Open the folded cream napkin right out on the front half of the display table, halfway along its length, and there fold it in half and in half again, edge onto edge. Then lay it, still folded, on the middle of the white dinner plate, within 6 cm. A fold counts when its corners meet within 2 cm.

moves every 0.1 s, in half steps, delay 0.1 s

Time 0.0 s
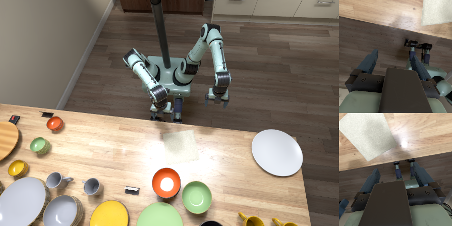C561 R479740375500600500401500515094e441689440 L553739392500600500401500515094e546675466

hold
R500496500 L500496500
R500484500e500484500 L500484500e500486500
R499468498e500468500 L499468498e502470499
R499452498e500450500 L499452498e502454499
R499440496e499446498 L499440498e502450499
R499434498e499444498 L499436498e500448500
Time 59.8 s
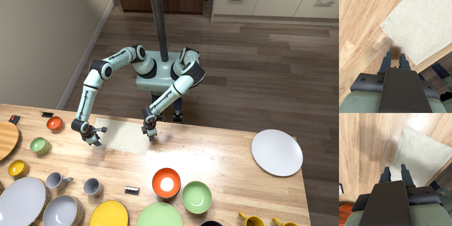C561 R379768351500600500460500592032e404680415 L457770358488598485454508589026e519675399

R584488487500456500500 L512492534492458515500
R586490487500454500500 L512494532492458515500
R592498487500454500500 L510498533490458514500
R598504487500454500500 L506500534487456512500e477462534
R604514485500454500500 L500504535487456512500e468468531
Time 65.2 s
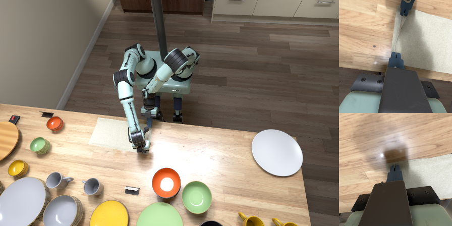C561 R445785342498600500401498515002e433688405 L453777379492585447401500515002e500665409

hold
hold
R500500500500500500523
hold
hold
hold
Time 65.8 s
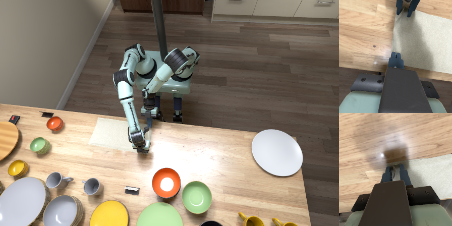C561 R445785342498600500401498515025e432688405 L453777379492585447401500515002e500665409

hold
hold
R502502499
R504506501
R504508501
R502510501
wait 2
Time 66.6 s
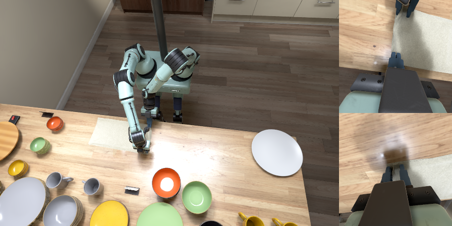C561 R446785342498600500401498515025e433689404 L453777379492585447401500515002e500665409

R501508502500500500490
R501508502501500502490
R498508501501500502493
R498508501502500501493
R498508501502500499494
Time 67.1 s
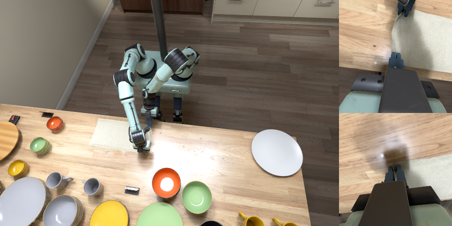C561 R446785342498600500401498515006e433689404 L453777379492585447401500515002e500665409

hold
hold
hold
hold
R499508502500500500490
hold
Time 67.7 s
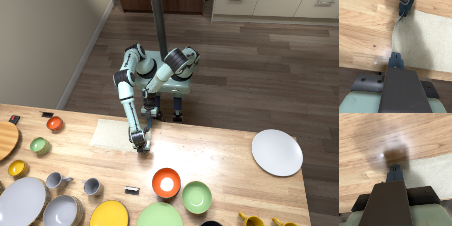C561 R446785342498600500401498515003e433689404 L453777379492585447401500515002e500665409

hold
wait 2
R496478501
R494452502
R494448500
R498468501
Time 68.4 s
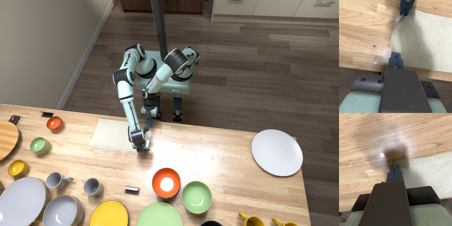C561 R445782342498600500401498515003e432687405 L453777379492585447401500515002e500665409

hold
hold
R500500500
hold
R496496501 L496496501
R476470503494500500500 L476472505501500502500
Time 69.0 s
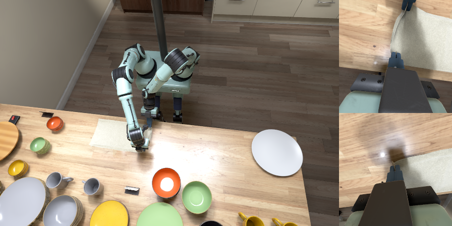C561 R445778342498600500401498515003e432684406 L453777379492585447401500515002e500665409

R450440509489500497500 L451446511502502506500
R431418513482500497500 L431424515502502508500
R425412514482500497500 L426420516503502510500
R424414512484500496500 L424420517503502510500
R422416511487500498500 L424422517503504511500
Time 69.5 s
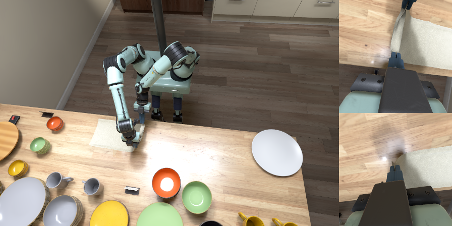C561 R434765344500600490401501515003e424672413 L442764382487585449401495516002e500660414

R419420514491500497500 L421422516504504513500
R417422515493500498500 L417424517504504513500
R416422513 L415424517506504513500
R420428512498498499500 L419428516506504513500
R444450507498500499500 L443450511
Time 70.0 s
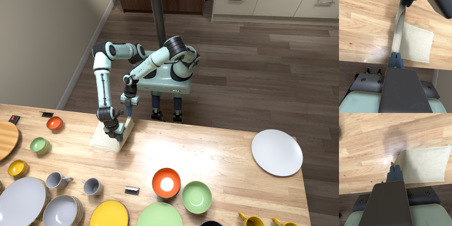C561 R414745347502599484401504515003e412661427 L422745386477585452403484518002e499655419

R472476504 L472476504502502506500
hold
hold
L500500500
hold
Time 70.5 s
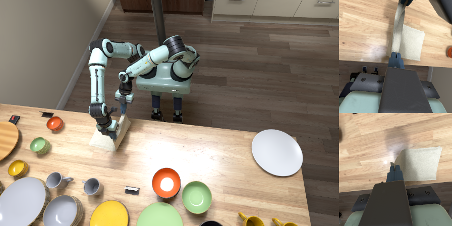C561 R410742348502599483401505515003e410660428 L418742386474585453404482519002e498655420

hold
R464516507506500500500 L462516505509506503500
R427534514515500502500 L422534511519514507500
R397550519520500502500 L390548517526518509500
R393554518521500502500 L386554516526520509500
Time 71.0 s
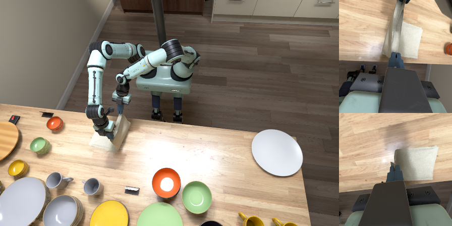C561 R401747349501599490401503515003e407664426 L408747388470588462405477523002e492661415

R401558519520500502500 L392556516523518508500
R410564519515500502500 L402564515521516506500
R419574516509500502500 L410570513517510501500
R425580514 L418576512511504497500
R435586513 L426580512508502493500
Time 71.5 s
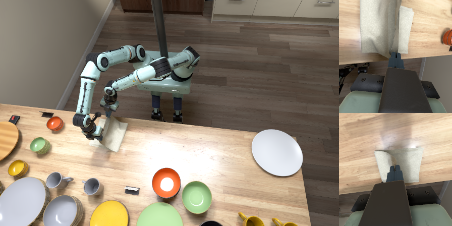C561 R382760353500600500401500515003e401673421 L388759390464591479409471528002e480676409

R441588514 L432584510506500494500
R445584512 L440582508506500494500
R447578510 L444576507505500496500
R450564509 L448562507503502497500
R458552506 L456550507
